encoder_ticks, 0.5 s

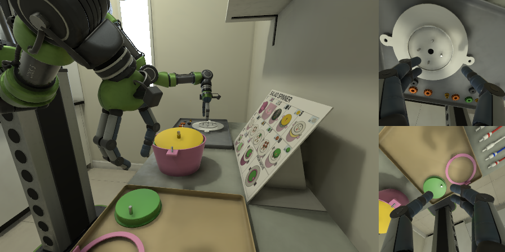R joints 20 17 99 42 -108 109, 552 -321 191, 0 -1 -100, -39 -92 1, 33, tips 0 -26 146, 12 24 146, -12 24 146. L joints 31 28 65 39 -102 79, 571 440 85, 0 0 -100, 26 -97 0, 78, tips 0 48 146, 12 -48 146, -12 -47 146. Torso joints 705. Base. Camera 727 -580 336, -24 93 -29, 97 25 -1
2280,2245,3171,2528,818,3287,33,0,-26,146,12,24,146,-12,24,146,2405,2361,2788,2495,883,2943,78,0,48,146,12,-48,146,-12,-47,146,705,0,0,2048

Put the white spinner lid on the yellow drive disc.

2280,2245,3171,2527,817,3287,33,0,-26,145,12,24,146,-12,24,146,2433,2407,2661,2480,929,2867,78,0,48,145,12,-47,146,-12,-48,146,705,0,0,2048
